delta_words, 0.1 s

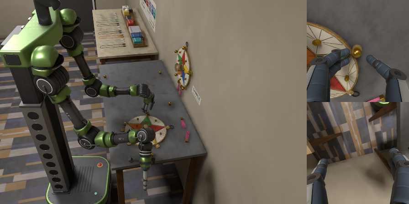R 0 1137 767, 0 100 0, -4 0 100, 126, tips 0 -75 146, 12 74 147, -12 74 147. L 12 1253 1400, 0 100 0, 62 0 79, 34, tips 0 27 145, 12 -25 147, -12 -25 147. Base. Camera 2110, 2 64 77, 100 -4 0

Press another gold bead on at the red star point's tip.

R right 0t500500500i500500500m500500500 L up 4 near 1 tipaway 0 open 9t500504500i500495500m500495500 B500500500
